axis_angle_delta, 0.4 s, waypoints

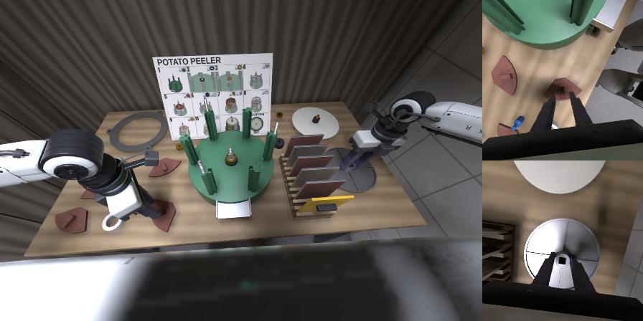R 434 -420 24, 0 0 -100, 2 -100 0, 38. L 298 241 68, 0 0 -100, -85 -53 0, 36. Base. Head -3 56. Camera 141 -4 525, 56 -3 -83, -5 -100 0

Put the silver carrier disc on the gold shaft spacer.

right position: 0.0 0.0 1.0; gripper: 2.4
left rotation: 0.00 0.35 0.94 0.1
base: 0.0 0.0 0.0
head: 0.1 0.0
